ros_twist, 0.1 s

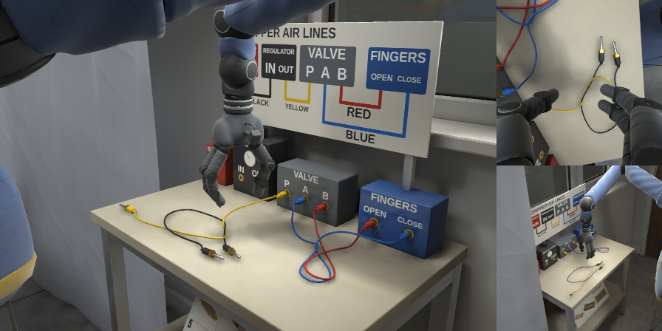R 641 -219 103, 2 2 -100, -74 67 0, 72, tips 0 -48 176, 15 46 178, -15 46 178. Camera -191 -627 447, 87 40 -29, 42 -91 -1

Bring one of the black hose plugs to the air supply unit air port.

twist: {linear: {x: -0.054, y: 0.013, z: 0.010}, angular: {x: -0.03, y: -0.04, z: 1.74}}
gripper: {position: 0.072}
thumb: {thumb_x: 0.000, thumb_y: 0.000, thumb_z: 0.000}
index: {index_x: 0.000, index_y: 0.000, index_z: 0.000}
middle: {middle_x: 0.000, middle_y: 0.000, middle_z: 0.000}
